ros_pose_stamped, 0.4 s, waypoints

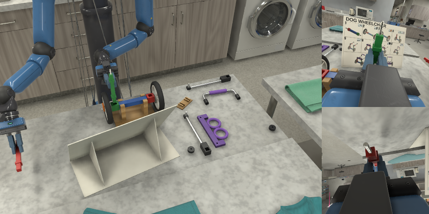R 653 -425 100, 71 5 -70, -7 100 0, 15. L 478 -15 211, 100 7 0, 7 -100 0, 15. Base. Camera 1559 -96 1062, -71 20 -68, 27 96 0
right_pose: {position: {x: 0.6531, y: -0.4246, z: 0.1001}, orientation: {x: -0.033, y: 0.922, z: 0.013, w: 0.385}}
right_gripper: {position: 0.0150}
left_pose: {position: {x: 0.4781, y: -0.0146, z: 0.2111}, orientation: {x: -0.706, y: -0.023, z: -0.707, w: 0.024}}
left_gripper: {position: 0.0150}
base: {forward: 0.0000, left: 0.0000, turn_left: 0.000}

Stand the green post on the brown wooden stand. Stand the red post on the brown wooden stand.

right_pose: {position: {x: 0.6530, y: -0.4247, z: 0.1004}, orientation: {x: -0.033, y: 0.922, z: 0.013, w: 0.386}}
right_gripper: {position: 0.0075}
left_pose: {position: {x: 0.4819, y: -0.0145, z: 0.2077}, orientation: {x: -0.706, y: -0.023, z: -0.707, w: 0.024}}
left_gripper: {position: 0.0070}
base: {forward: -0.0001, left: -0.0001, turn_left: 0.000}
